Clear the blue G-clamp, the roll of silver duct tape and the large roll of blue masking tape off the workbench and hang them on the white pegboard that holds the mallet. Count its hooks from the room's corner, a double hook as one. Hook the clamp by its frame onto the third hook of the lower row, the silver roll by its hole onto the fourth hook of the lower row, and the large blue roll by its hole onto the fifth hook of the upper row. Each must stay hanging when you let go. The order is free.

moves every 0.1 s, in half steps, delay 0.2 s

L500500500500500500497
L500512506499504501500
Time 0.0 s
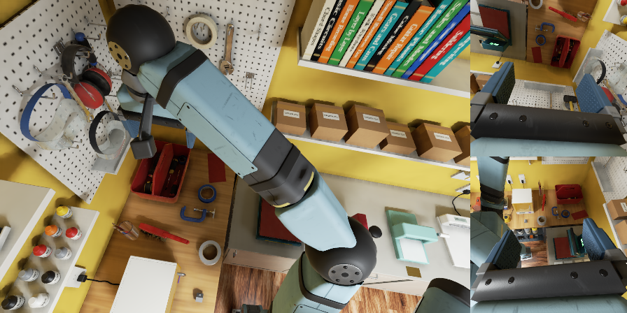C557 R631594279415548524515478596094e724653291 L476590316500600500401500514094e550590267

L499530513499508501491
L497552521497512503500
L496572529495518506493e522512517
L495586533492520506500e525516520
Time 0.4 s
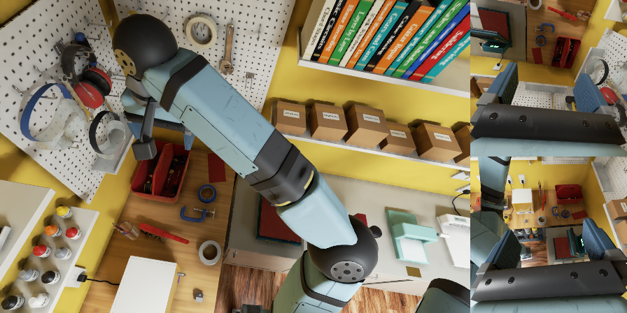C557 R631594279415548524515478596094e724653291 L476594317499600499402499518085e552591268

L495594533492522506493e527518524
L495598533493524507500e527520527
L496598534493524507493e524522527
L498598536493524507500e520524529
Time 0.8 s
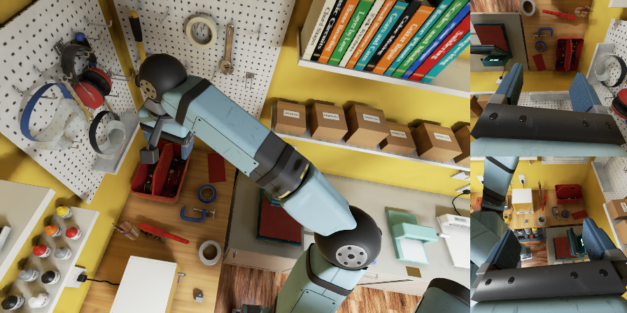C557 R631594279415548524515478596094e724653291 L474614324494600494406496534071e557594273

L495598536493524507493e517526529
L495600536493522507500e516526530
L496600534493522507495e514526529
L498600533495524509500e513528530
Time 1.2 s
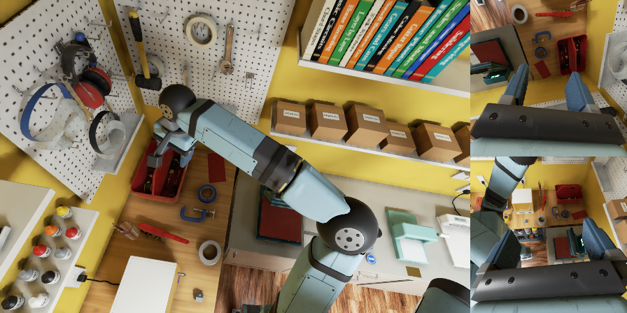C557 R631594279415548524515478596094e724653291 L474637332487599491414493551057e562600279

L499600531495524509500e512530532
L499598531493524507500e509530532
L499600531493524507500e506532532
L499600531495522509500e508534534
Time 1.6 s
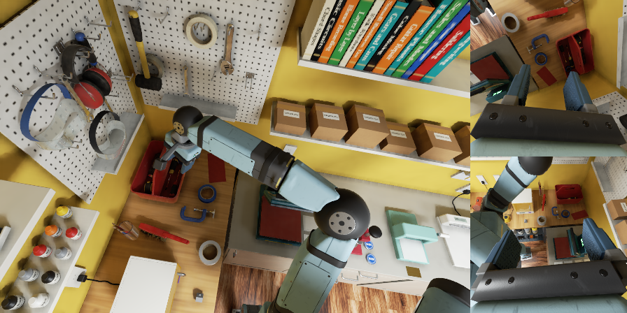C557 R631594279415548524515478596094e724653291 L473659340479597489425491566052e565606286

L500600530495522509500e508536534
L502600531494524510500e506538532
L503602530494524510500e506540532
L506600529496524510500e506542532
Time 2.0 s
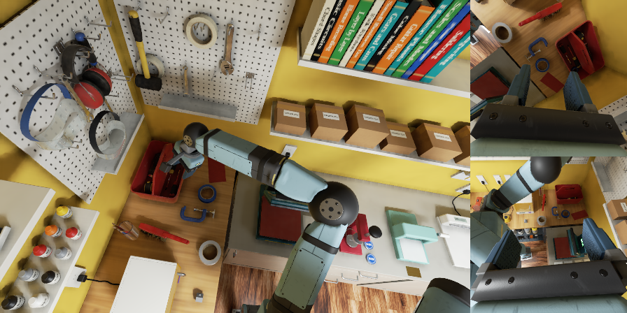C557 R631594279415548524515478596094e724653291 L473682347471595489439490579052e566613294

L506600529496524510500e506544532
L507600528495524509500e505548534
L507600528495524509500e505550534
L509600526496524510500e505552531
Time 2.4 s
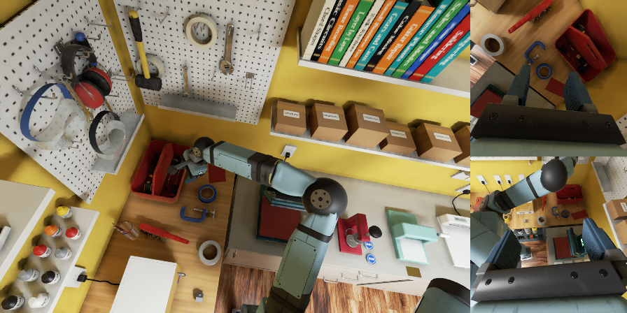C557 R631594279415548524515478596094e724653291 L474704353461592492456489589052e567623301

L509602526495524512500e505556531
L510602525495526512500
L511600526496526510500
L511600526498526511500
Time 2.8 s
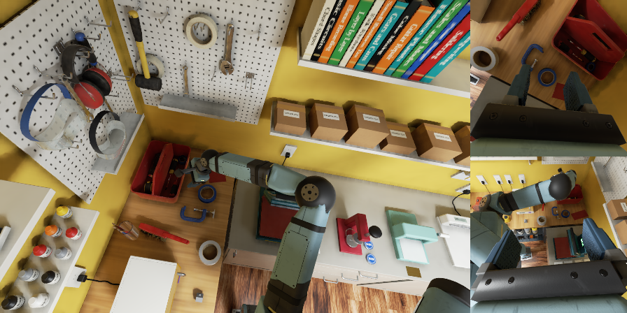C557 R631594279415548524515478596094e724653291 L476727359453588496474491596052e568635309

L511602526498526511500
L513600525496528510500
L516600525496528510500
L516602525498528511500
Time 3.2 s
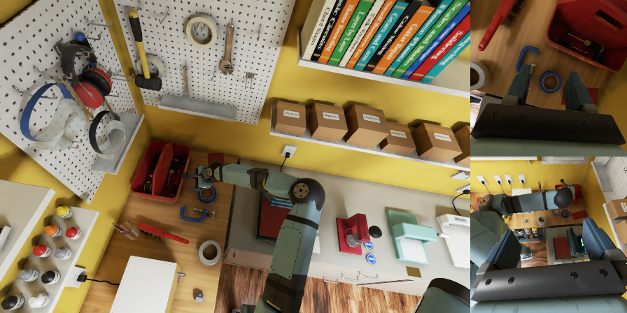C557 R631594279415548524515478596094e724653291 L479750365446584504495492600052e570651315

L515602522499530510500
L517600523498530509500
L518602522499530510500
L518602519499532510500
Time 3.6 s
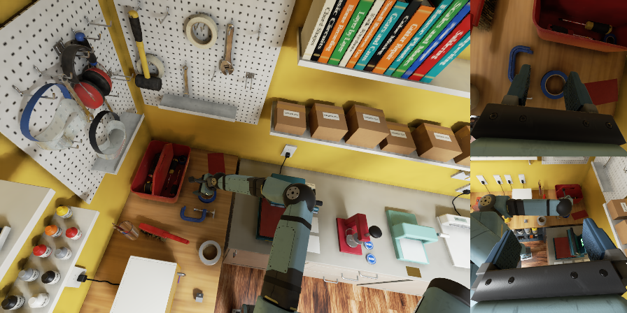C557 R631594279415548524515478596094e724653291 L482773370441580515517495598052e571668319

L518600519499532510500
L518592519500530508500
L516582515499526507500
L513564509499520504500
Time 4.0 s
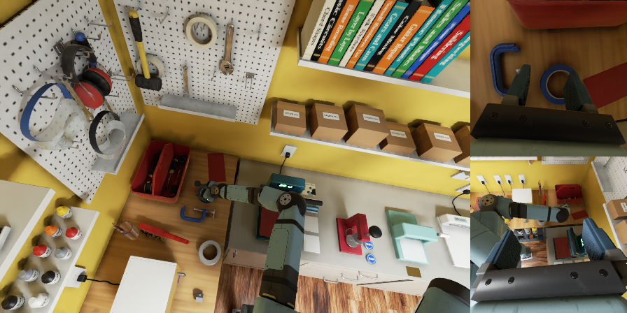C557 R631594279415548524515478596094e724653291 L486795374440575528540498591052e571688320

L512544505500514503500
L506524503501508501500
hold
L501500501
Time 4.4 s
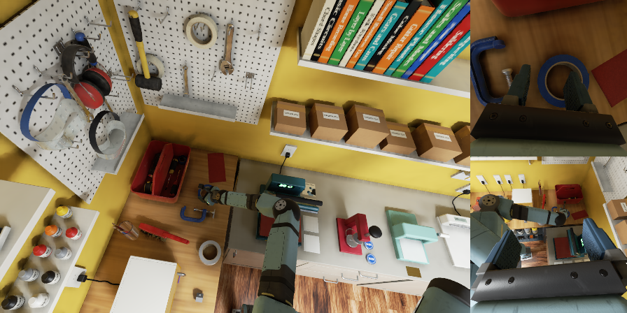C557 R631594279415548524515478596094e724653291 L489808376442574535552500585052e571701318

hold
hold
L496508502
L489522503
L486534504
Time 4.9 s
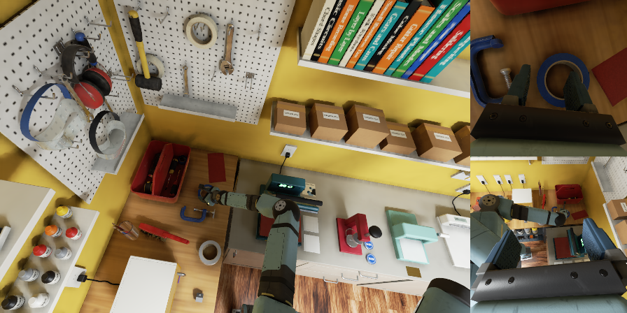C557 R631594279415548524515478596094e724653291 L489809376443573536553500585052e571702318

L486540506
L490542505
L496540502
L500534500
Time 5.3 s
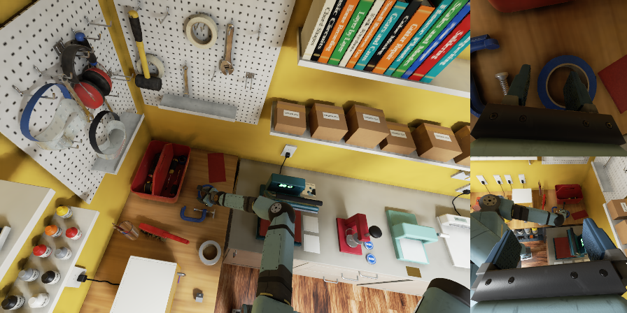C557 R631594279415548524515478596094e724653291 L487815378443574536553500585052e568709317

L500528500
L500518500
hold
hold
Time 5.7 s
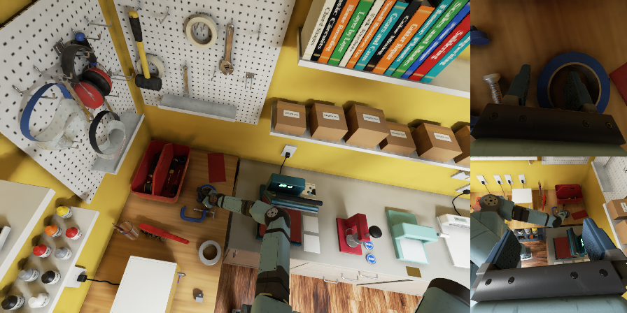C557 R631594279415548524515478596094e724653291 L486823378443574536553500585052e566718315

hold
L500500500500500500460
L500500500500500500460
L500500500500500500460
L500500500500500500465
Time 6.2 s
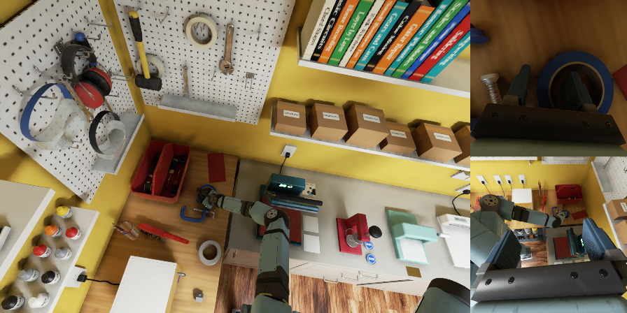C557 R631594279415548524515478596094e724653291 L486824378443574536553500585052e566719315

hold
hold
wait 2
L501480501
L501458501
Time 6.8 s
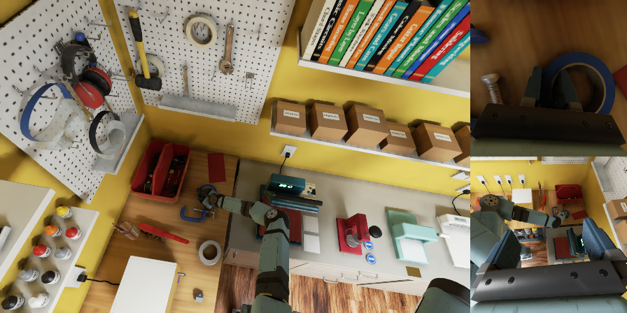C557 R631594279415548524515478596094e724653291 L486824378442573536553500585023e566719315

L500434500
L500420500
L497406506503502503500
L494398513506502505500
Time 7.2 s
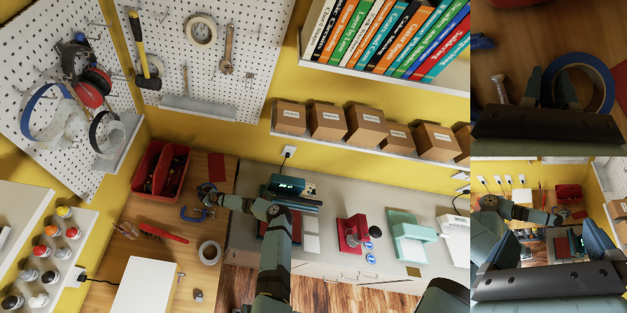C557 R631594279415548524515478596094e724653291 L486816378443573536553500585023e567710318

L490394518507502507500
L488394522512504508500
L487394526515506508500
L486394528516508509500e508436497
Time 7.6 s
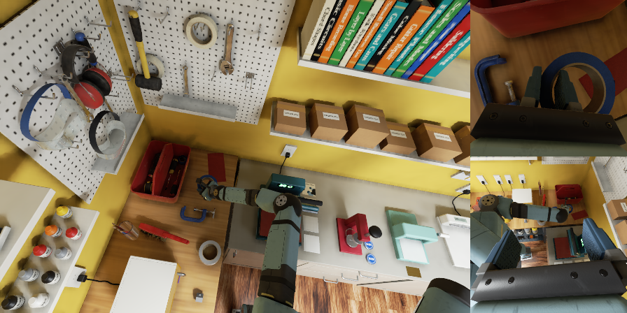C557 R631594279415548524515478596094e724653291 L485793380441570540554498584023e569690320

L485394529519508509500
L488396532520508510500
L490394532520510510500
L495394530522512509500
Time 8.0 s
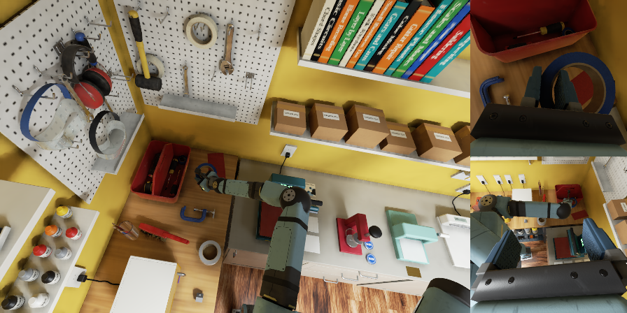C557 R631594279415548524515478596094e724653291 L482770386439561552559491580023e571675320

L497392530523512507500
L499392526523512507500
L503392527525512509500
L506394527525512509500
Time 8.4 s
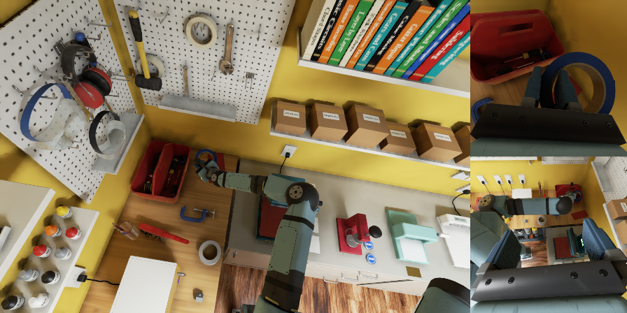C557 R631594279415548524515478596094e724653291 L481746393441547566567483572023e571661317

L509392526524512506500
L510392525524514506500
L514392523524514506500
L517392523524514506500e495448479
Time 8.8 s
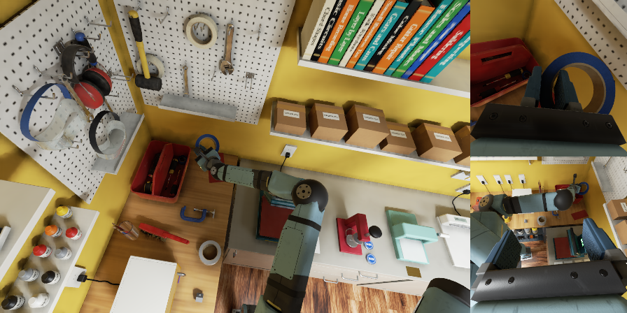C557 R631594279415548524515478596094e724653291 L482722399446530578574474562023e572649314

L518392522526516504500
L521392521526516504500
L524394521526516504500
L527394521527516503500
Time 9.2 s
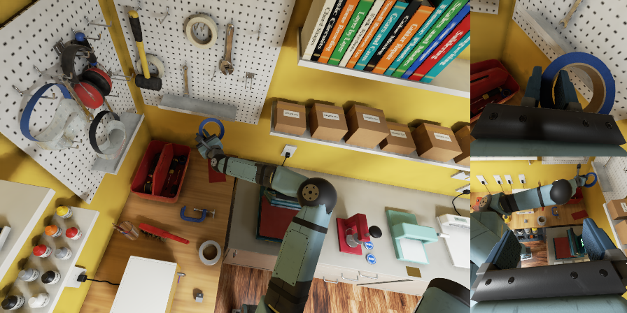C557 R631594279415548524515478596094e724653291 L486698404454512588582466547023e571638309

L528392522526516501500e495462479
L531394522526516501500e493464481
L532396521524516503500e496470483
L535396523524516503500e498476485
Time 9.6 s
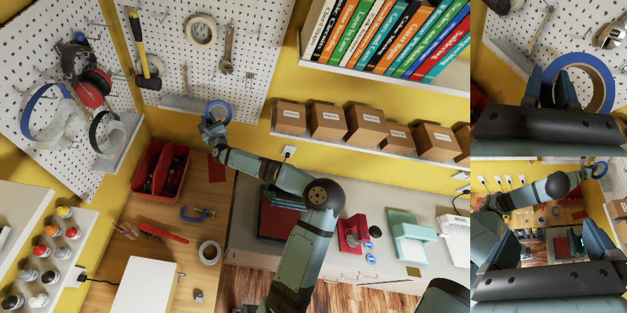C557 R631594279415548524515478596094e724653291 L492674409465494594587460529023e571629304

L538398526526514501500e498480485
L541400526526514501500e499484489
L543400527524514503500e500488492
L544402529524514503500e497492495
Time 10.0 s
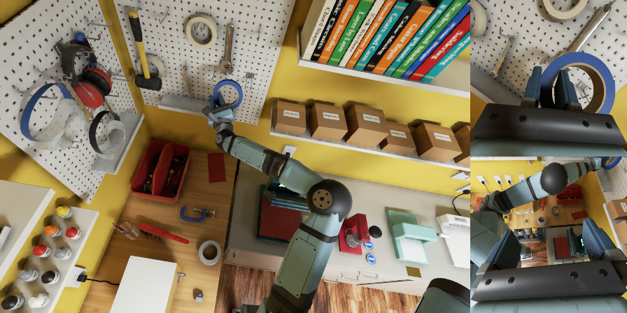C557 R631594279415548524515478596094e724653291 L500651414477475594590458511023e570623300

L545406527524512503500e497496497
L545408527521512503500e497498500
L544418523520510502500e497498500
L539430519517508502500e496500502
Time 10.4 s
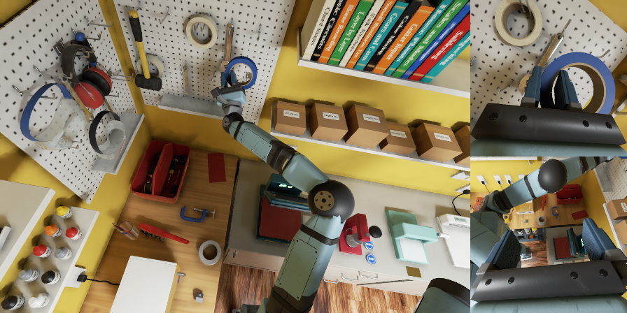C557 R631594279415548524515478596094e724653291 L509629420487458590591459494023e570621299

L529448513513506501500e496500502
L519466509508504500500
L509482505
L501496501501502501500
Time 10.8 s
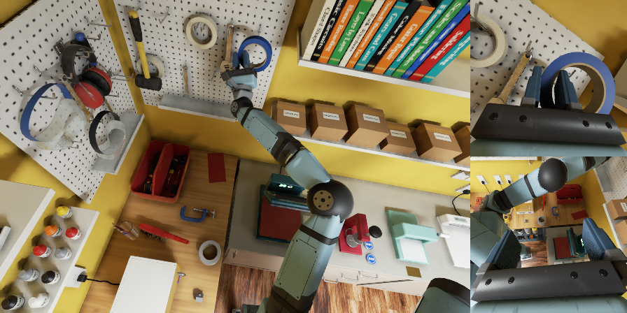C557 R631594279415548524515478596094e724653291 L518613425493447584591462483023e569621299

hold
hold
L499500516
L499500534499498499500e490528523
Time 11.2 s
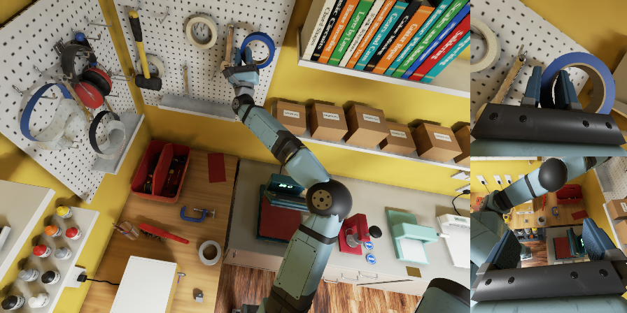C557 R631594279415548524515478596094e724653291 L519611425494445583591462481023e569622300

L499502550e489544533
L502502555e479546538
L505502555e475546537
L506500551e477550535
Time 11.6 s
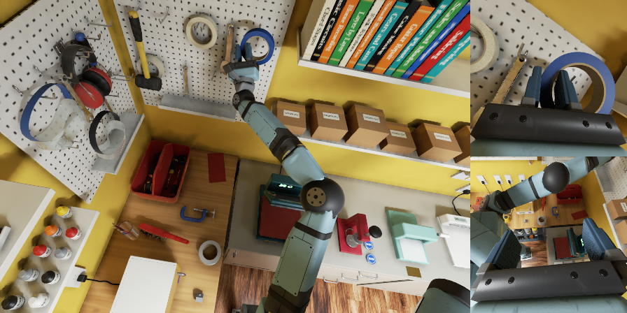C557 R631594279415548524515478596094e724653291 L519611432493445584591462482023e567627304

L505506537
L505516521
L502522510
L502524504
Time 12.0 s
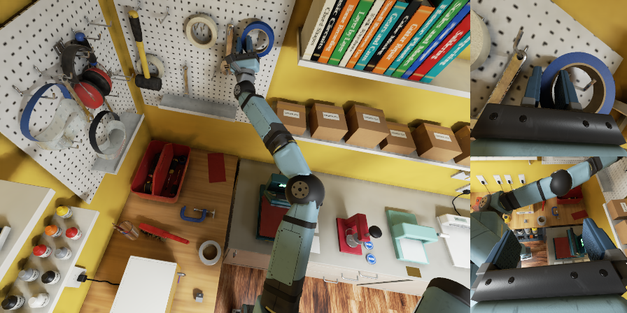C557 R631594279415548524515478596094e724653291 L520612443493446584591462482023e561637312

L501522501
L501520501
L500512500
hold
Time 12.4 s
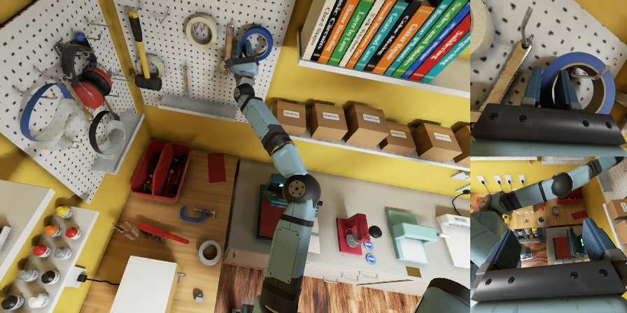C557 R631594279415548524515478596094e724653291 L521617445493445584591462482023e561640313

hold
L500502500500500500518
hold
hold
hold
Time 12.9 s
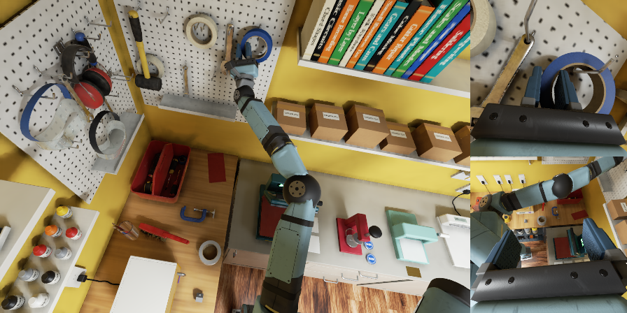C557 R631594279415548524515478596094e724653291 L521619445493445583591462482023e562641313

hold
hold
L498500490
L496500475
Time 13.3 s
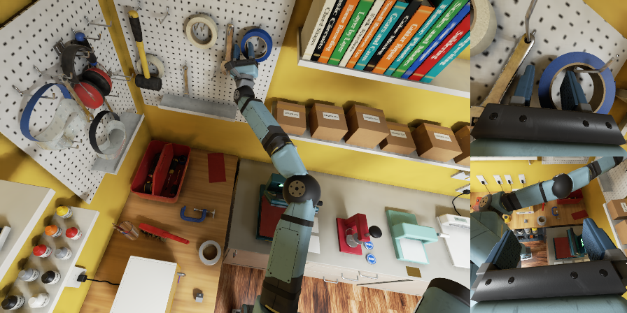C557 R631594279415548524515478596094e724653291 L521619445493445583591462482041e562641313

L495500458
L495500442e539466471
L495500437e539464468
L494500438e537470471
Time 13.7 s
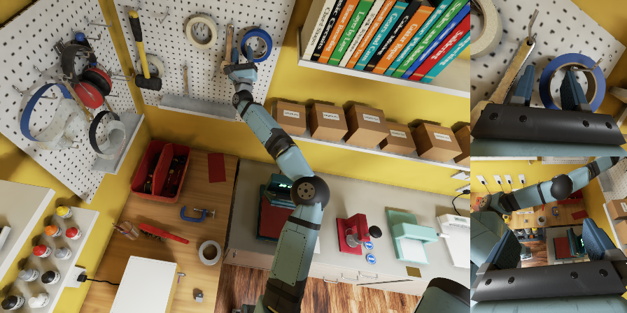C557 R631594279415548524515478597094e724653291 L519619438493445584591462482041e566638311

L493502451e530478476
L494502465e520484483
L496502480
L498502493
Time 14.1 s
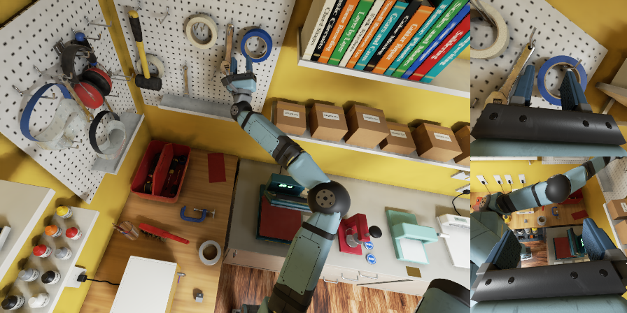C557 R631594279415548524515478596094e724653291 L518620425493445584591462482041e574631304

hold
hold
L487516502496500499504
L472536504490500496513
L456556507485500492500
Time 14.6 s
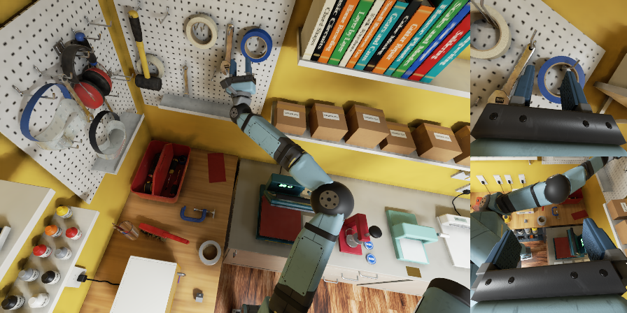C557 R631594279415548524515478596094e724653291 L518620424493445583591462482041e576630303

L445572507481498491522
L439586502478496491500e470504513
L440594498477496490510
L446598492474494490500
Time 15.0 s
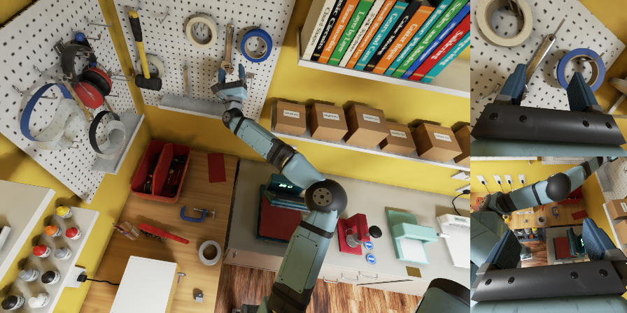C557 R631594279415548524515478596094e724653291 L509632425491455589589456487065e572632305

L451600489472492489510
L457602483472490489500e485506508
L461604478472490489510e486504506
L463604475472488489500e491508508
